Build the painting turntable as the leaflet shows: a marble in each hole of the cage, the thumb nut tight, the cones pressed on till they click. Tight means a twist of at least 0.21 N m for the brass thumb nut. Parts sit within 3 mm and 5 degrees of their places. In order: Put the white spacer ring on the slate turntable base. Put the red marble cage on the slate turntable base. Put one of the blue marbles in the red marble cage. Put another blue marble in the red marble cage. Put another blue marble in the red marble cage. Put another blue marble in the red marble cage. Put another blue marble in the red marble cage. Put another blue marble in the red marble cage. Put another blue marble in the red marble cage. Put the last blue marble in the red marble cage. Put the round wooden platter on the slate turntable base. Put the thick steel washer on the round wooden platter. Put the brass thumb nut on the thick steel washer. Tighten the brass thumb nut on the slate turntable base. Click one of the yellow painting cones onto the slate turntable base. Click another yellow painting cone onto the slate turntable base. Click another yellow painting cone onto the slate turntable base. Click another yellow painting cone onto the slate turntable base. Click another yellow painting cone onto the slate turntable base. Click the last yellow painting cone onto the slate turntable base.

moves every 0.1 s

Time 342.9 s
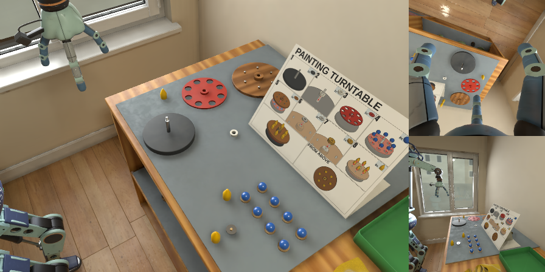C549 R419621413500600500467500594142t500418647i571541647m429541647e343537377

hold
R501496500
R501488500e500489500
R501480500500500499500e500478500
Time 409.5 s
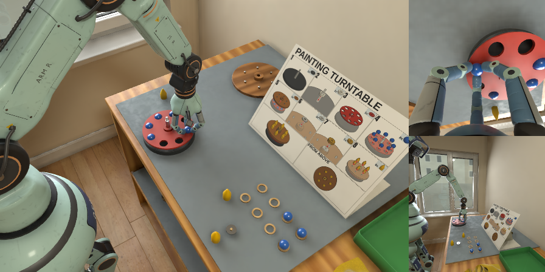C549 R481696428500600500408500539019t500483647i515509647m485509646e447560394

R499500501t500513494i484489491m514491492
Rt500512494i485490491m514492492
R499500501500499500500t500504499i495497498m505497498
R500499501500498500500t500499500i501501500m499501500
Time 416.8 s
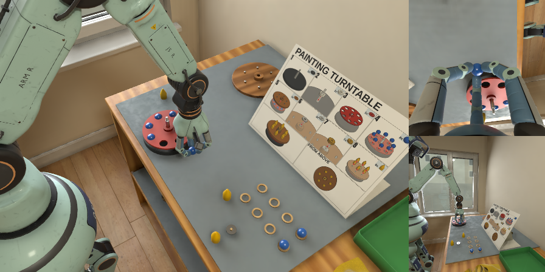C549 R483687401501600500404501527018t500484647i515509647m485509646e448549377

R456500528500499501500t500510496i487492493m511494495
R456501527500499501500t500509496i489493494m510494495
R460505525t500510496i487492493m511494495
R467511521501499501500t500511495i486491492m512493493
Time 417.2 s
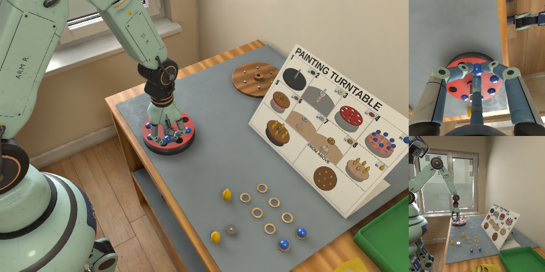C549 R467688412500600499403501526018t500484647i514509647m485509646e439547385

R481515513m513492493
R494515505t500509496i487492493m511493495
R500513501500500500500t500508496i489493494m509494495
R501510500i490493494
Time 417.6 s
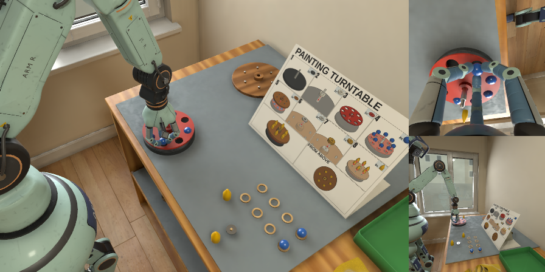C549 R462694415500600500403500525017t500484647i514509647m485509646e440551390

R500506500m509495495
hold
hold
hold
R501500499t500512494i484490491m515491492
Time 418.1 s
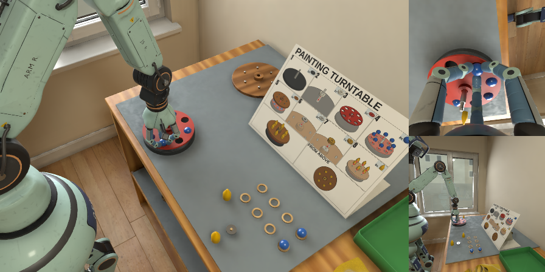C549 R462696415500600500403500525018t500484647i514509647m485509646e441552391

Ri485491492m514492493
R501500499500499500500t500504499i495497498m505497498
R501500500500498500500t500498500i501501500m499501500
R500500500500498500500t500496500i503502500m497502500
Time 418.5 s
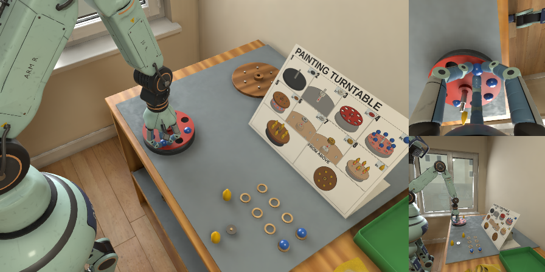C549 R462696415500600500403500524018t500484647i515509647m485509646e441552391

R501497499t500495500i504502500m495503500
R505488496t500493500i506503499m494504500
R511479490500501500500m497502500
R523482479500502500500t500497500i503501500
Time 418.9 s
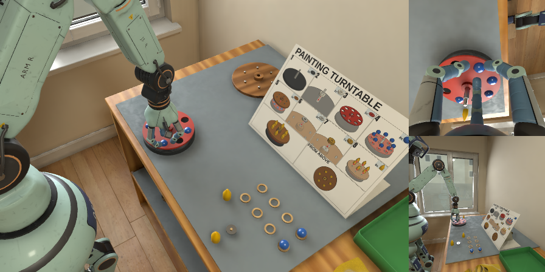C549 R465691413500600500403500524032t500476647i520512646m479512646e440549387

R533490470500503500500
R538496465500503500500
R539498462499503500500
R539500462499503500500
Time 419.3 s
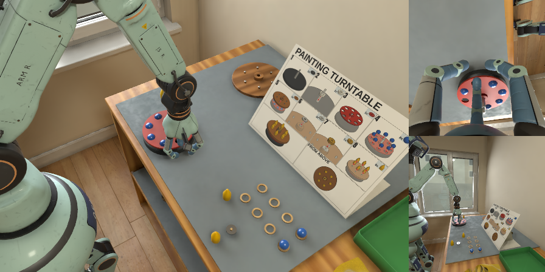C549 R478688400500600500404500527034t500475647i522512647m479512646e446548377

R539500464500504500500
R539500463500504499500
R538500462499504499500
R538500462499504499500
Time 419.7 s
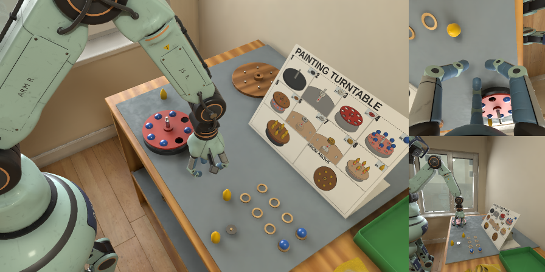C549 R494688384500600500405499533033t500475647i522512647m479512646e454551367

R539500463499504499500t500499500i500501500m499500501
R538501463499503500500
R537501464500503500500m499500500
R538502463500504499500
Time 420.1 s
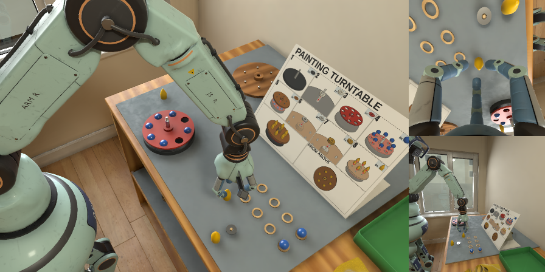C549 R513688365499600500408499538035t500475647i522513647m478512647e462556357

R538501463499504499500
R538500463499504500500
R537500463500503500500
R537501464500503499500
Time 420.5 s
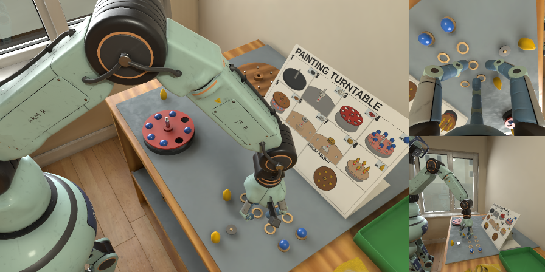C549 R529688348499600500410499543035t500475647i522513647m478512646e469563348

R537503465500503499500
R530507472499502499500
R521510480499501499500
R511507489
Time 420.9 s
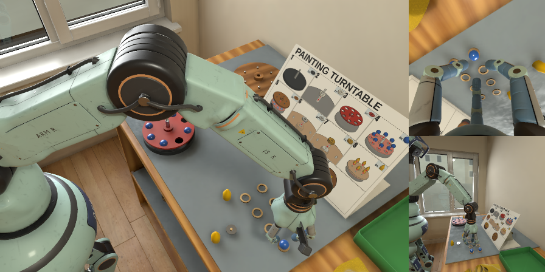C549 R542691335500600500411500546035t500475647i522513647m478512646e475573341

hold
R500500500
hold
R500502500
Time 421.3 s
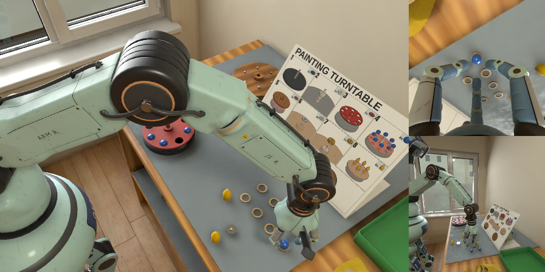C549 R543692335500600500411500546035t500475647i522513647m478512646e476574341

R500508501500501500500
R500515501
R500518501
R500518501
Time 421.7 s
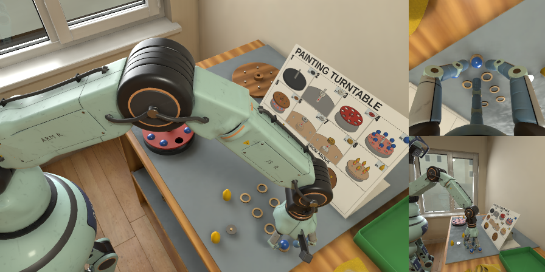C549 R543696335500600500412500547035t500475647i522513647m478512646e478577341

R500515501
R501511500
R500506500
hold
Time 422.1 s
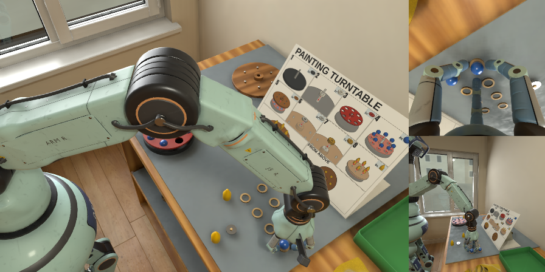C549 R543702335500600500412500547035t500475647i522513647m478512646e479580341

R500500500
Rt500505500i495497500m504498500
hold
Rt500505500i495497500m504498500
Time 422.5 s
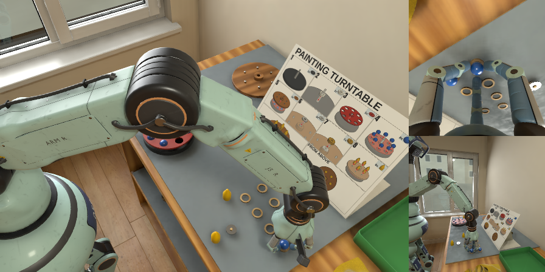C549 R543702335500600500412500547027t500479647i518511647m481511646e479580341

Rt500505500i495497500m504498500
Rt500505500i495497500m504498500
Rt500500499i499499499m504498500
Rt500499499m504498500
